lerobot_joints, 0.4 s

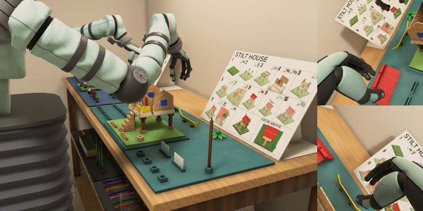R joints 55 12 -29 87 57 -103 64, 562 4 190, -2 9 -100, 96 30 1, 30, tips 13 18 104, 18 60 105, 3 63 105. L joints 42 59 -32 115 78 -85 55, 495 215 185, 1 0 -100, -92 38 -1, 30, tips 13 -18 105, 18 -61 105, 4 -61 106. Torso joints 304. Base. Camera 77 -902 388, 40 87 -28, 91 -41 0
{"right_j1.pos": 55.4, "right_j2.pos": 12.2, "right_j3.pos": -28.7, "right_j4.pos": 87.1, "right_j5.pos": 57.5, "right_j6.pos": -103.3, "right_j7.pos": 64.3, "right_grip.pos": 38, "right_thumb_x.pos": 12.9, "right_thumb_y.pos": 18.4, "right_thumb_z.pos": 104.2, "right_index_x.pos": 18.0, "right_index_y.pos": 60.1, "right_index_z.pos": 104.8, "right_middle_x.pos": 3.5, "right_middle_y.pos": 62.6, "right_middle_z.pos": 105.0, "left_j1.pos": 41.7, "left_j2.pos": 58.7, "left_j3.pos": -32.4, "left_j4.pos": 115.0, "left_j5.pos": 78.4, "left_j6.pos": -85.2, "left_j7.pos": 55.0, "left_grip.pos": 37, "left_thumb_x.pos": 12.9, "left_thumb_y.pos": -18.1, "left_thumb_z.pos": 104.6, "left_index_x.pos": 17.9, "left_index_y.pos": -60.8, "left_index_z.pos": 105.3, "left_middle_x.pos": 3.7, "left_middle_y.pos": -61.1, "left_middle_z.pos": 105.7, "t1.pos": 303.9, "forward.pos": 0.0, "left.pos": 0.0, "turn_left.pos": 0.0}

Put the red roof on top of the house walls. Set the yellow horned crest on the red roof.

{"right_j1.pos": 58.9, "right_j2.pos": 12.1, "right_j3.pos": -31.8, "right_j4.pos": 75.4, "right_j5.pos": 54.9, "right_j6.pos": -95.9, "right_j7.pos": 71.8, "right_grip.pos": 35, "right_thumb_x.pos": 12.9, "right_thumb_y.pos": 18.1, "right_thumb_z.pos": 104.4, "right_index_x.pos": 17.9, "right_index_y.pos": 60.6, "right_index_z.pos": 104.9, "right_middle_x.pos": 3.7, "right_middle_y.pos": 61.0, "right_middle_z.pos": 105.0, "left_j1.pos": 43.8, "left_j2.pos": 53.3, "left_j3.pos": -35.1, "left_j4.pos": 108.1, "left_j5.pos": 69.6, "left_j6.pos": -87.6, "left_j7.pos": 64.7, "left_grip.pos": 39, "left_thumb_x.pos": 13.0, "left_thumb_y.pos": -18.0, "left_thumb_z.pos": 104.6, "left_index_x.pos": 17.9, "left_index_y.pos": -61.1, "left_index_z.pos": 105.3, "left_middle_x.pos": 3.8, "left_middle_y.pos": -61.2, "left_middle_z.pos": 105.7, "t1.pos": 303.3, "forward.pos": 0.0, "left.pos": 0.1, "turn_left.pos": 0.0}
